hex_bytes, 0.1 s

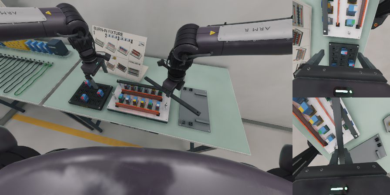R 123 445 312, 0 100 0, 68 0 73, 17. L -251 426 400, 1 100 0, -23 0 -97, 110. Base. Camera 603, 0 84 54, 100 0 0

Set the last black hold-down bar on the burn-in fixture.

87A7AA7F48017FC725FF080080080080080080000C800800800
